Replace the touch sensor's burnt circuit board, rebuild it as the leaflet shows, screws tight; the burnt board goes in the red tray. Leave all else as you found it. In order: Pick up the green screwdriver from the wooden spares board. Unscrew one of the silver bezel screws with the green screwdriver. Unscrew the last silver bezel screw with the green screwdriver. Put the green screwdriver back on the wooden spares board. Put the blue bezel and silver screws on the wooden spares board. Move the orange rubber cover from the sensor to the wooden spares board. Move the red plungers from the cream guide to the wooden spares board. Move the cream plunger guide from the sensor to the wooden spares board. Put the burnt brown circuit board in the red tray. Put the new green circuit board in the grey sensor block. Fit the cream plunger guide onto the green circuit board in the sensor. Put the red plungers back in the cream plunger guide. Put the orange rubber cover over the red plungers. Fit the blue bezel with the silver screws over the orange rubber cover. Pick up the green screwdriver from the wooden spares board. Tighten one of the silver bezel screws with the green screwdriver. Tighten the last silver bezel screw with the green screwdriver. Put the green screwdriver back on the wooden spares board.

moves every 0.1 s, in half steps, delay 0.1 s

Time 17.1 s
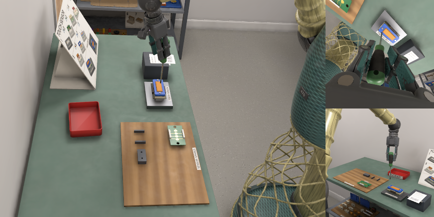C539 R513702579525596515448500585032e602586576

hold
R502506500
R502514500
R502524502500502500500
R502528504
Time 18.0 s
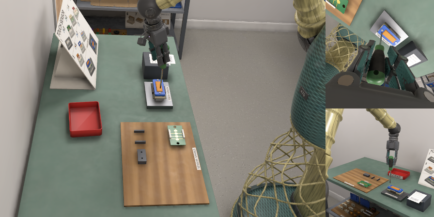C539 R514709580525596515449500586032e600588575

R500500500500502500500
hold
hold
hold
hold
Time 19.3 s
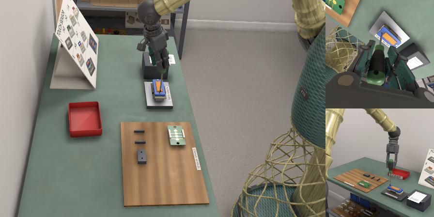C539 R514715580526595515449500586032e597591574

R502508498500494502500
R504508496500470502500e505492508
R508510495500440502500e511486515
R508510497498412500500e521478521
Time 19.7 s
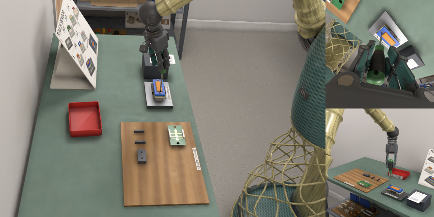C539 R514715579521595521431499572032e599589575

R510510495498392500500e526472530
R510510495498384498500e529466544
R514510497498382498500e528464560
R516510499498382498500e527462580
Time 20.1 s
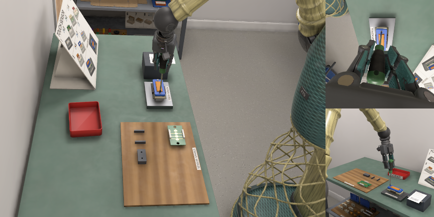C539 R517715578501595530400499507032e604583579

R518508503498382498500e521466600
R516508507498382496500e512474621
R513508511498384494500e498484644
R509508513499392492500e487498657
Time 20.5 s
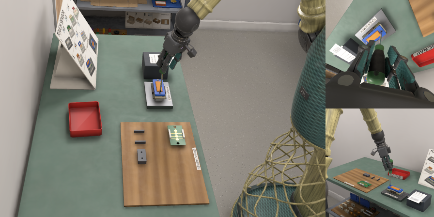C539 R520715579476595521432499426032e611575597

R505508514499402492500e478514667
R507510513500410494500e472530670
R505510512500418494500e470544670
R503510514500422494500e466560670
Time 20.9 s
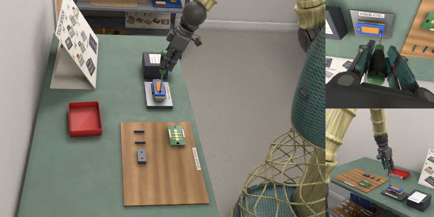C539 R521715581468595499506500400032e609578637

R499510514500424494500e464576670
R497510516500424494500e463592662
R493512516500424494500e462604650
R491512513500422496500e463608630
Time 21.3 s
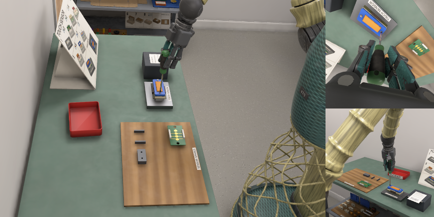C539 R521715584474595484554500416032e604590663

R489512511500418498500e462610608
R489512507502416500500e462608586
R485514507500414500500
R486514505500412500500
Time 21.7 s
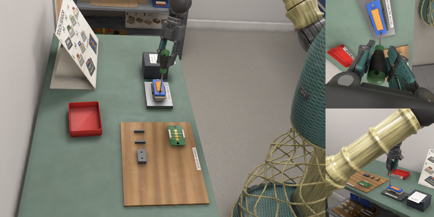C539 R519714586489596473593500463032e597613687

R486514501500412502500
R486514497502412502500
R486514493502410502500e449550484
R484514493500406502500e448544474
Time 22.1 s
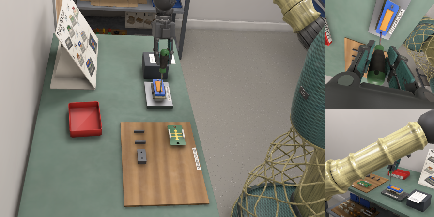C539 R516714586512596473593499537032e585630691

R487514491500400502500e446536464
R491514487500398504500
R493514483500394504500
R493514483498390502500
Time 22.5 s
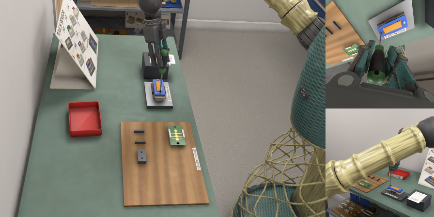C539 R513714584528596489540499592032e574635680

R497514482498386502500e457518449
R501514482498386502500e465518457
R505514484498402502500e476514470
R505514490496426500500
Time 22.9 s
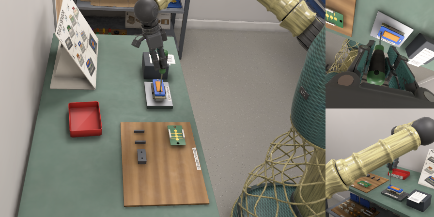C539 R513714580527595514460498592032e566637669

R504514494496458500500
hold
R502514500
hold
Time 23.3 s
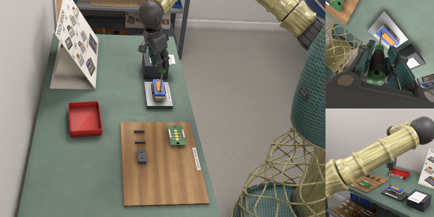C539 R513714579524596518444498583032e566637668

R500512500
R498498502496506498500
R500484502496516500500
R500474506498538500500
R501474510500562500500
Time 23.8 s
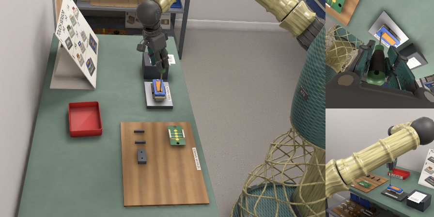C539 R513713580526596514452500588032e567636670

R503488516500586500500e525496540
R501496518500606500500e532498552
R503500516500612500500e540494557
R509498511500610500500e546488555
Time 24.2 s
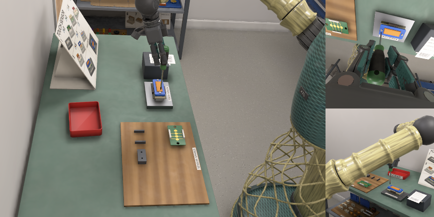C539 R513710583529596494519500598031e574634680

R511498509500608500500e550484554
R512496507500604500500e553478548
R512498505500598500500e551472540
R514500503500596500500e550466530
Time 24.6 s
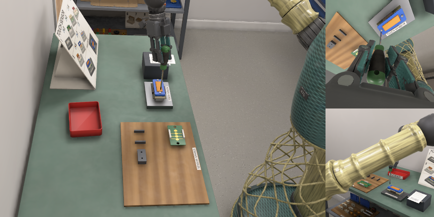C539 R515710585516596475584500554031e585630690

R514498501500592500500e549456517
R514496499500590500500e546446501
R515496493502590500500e541434483
R511498491502588498500e539422465
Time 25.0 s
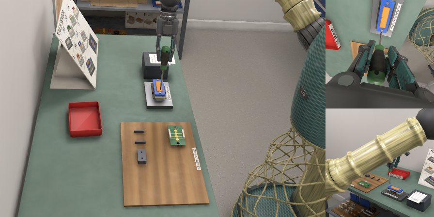C539 R518710586498596470600500495031e593622692

R509498493500586498500e536410442
R511498493500586500500e535400422
R509498489502584500500e533396400
R507496488502582500500
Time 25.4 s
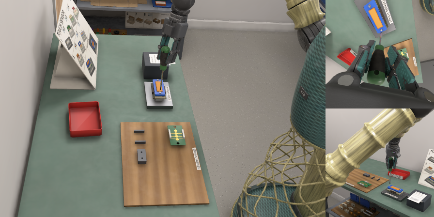C539 R520710584481596477575499434031e601603681

R505498486502580500500
R503498488500580500500
R501498490500580500500e524436355
R499496492500580500500e520452357
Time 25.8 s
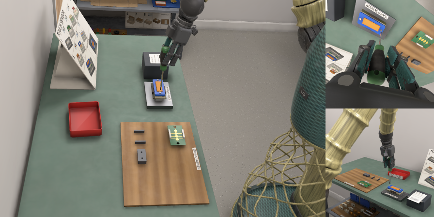C539 R521710582471596495515500401031e609579644

R497498488502586500500e516462349
R497498486502590500500e510476350
R495498488500596500500e504490352
R489498489500606500500e498504358
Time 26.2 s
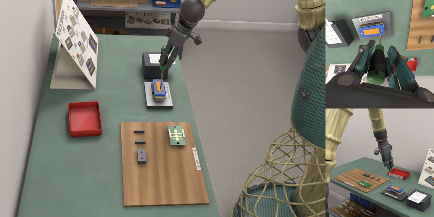C539 R520710579475596514451500413031e612573612

R486500493500614500500e487520369
R484500495500614500500e478530388
R484498499500614500500e470534406
R486498503500616500500e465538423
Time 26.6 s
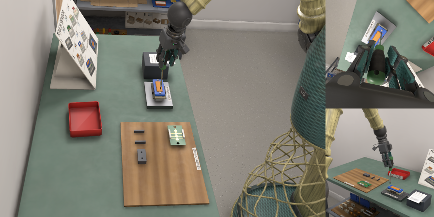C539 R518710578491596528404500470031e610577591

R486500505500616500500e462540441
R487502509500614500500e461538457
R489500511500604500500e466532472
R493498510500586500500e475524484
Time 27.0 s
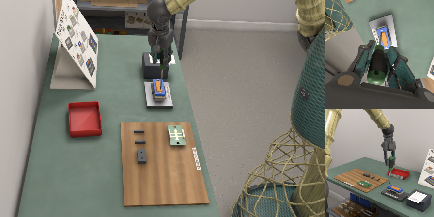C539 R515710579516596524417500556031e603585578

R497498508500556500500e484514493
R500498504500524500500e492506497
hold
hold
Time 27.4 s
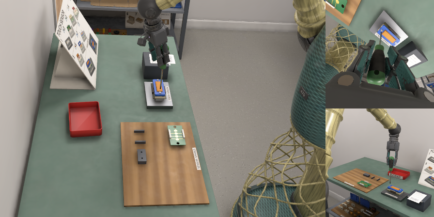C539 R514710580525596514449500586032e599588576

R502514500
R502526502
R500526500
R500518498500494500500
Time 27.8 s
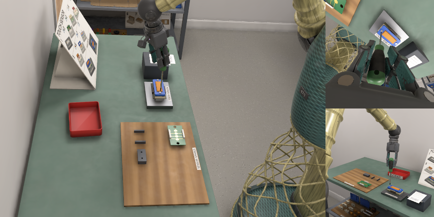C539 R514713581525596515449500586032e598589575

R502512496500470500500
R505510492500440500500e509490509
R509510491500412500500e519480517
R513510491500392500500e528470530
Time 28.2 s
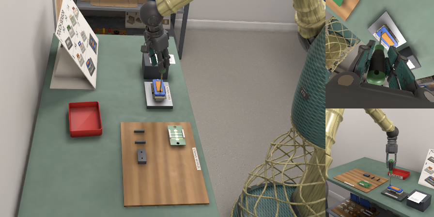C539 R514715579519596523425499566032e600587576

R516510495498384500500e531466546
R514510495498384496500e528464564
R514510499498384494500
R516510505498382494500
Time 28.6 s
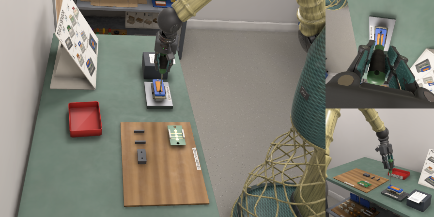C539 R517715578494595531401498485032e608579586

R519510511496382496500e511472627
R517510511498384494500e500484650
R511510513501392492500e489498660
R509510515501400492500e480514667
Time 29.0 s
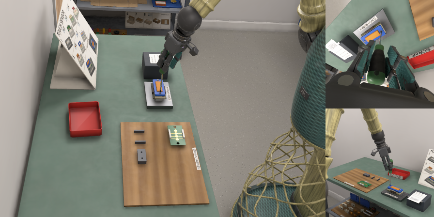C539 R520715579474595518440498420032e612574605

R509510517500408494500e472530670
R507510517500418494500e468544668
R503510516502422494500e464562666
R499512516502424494500
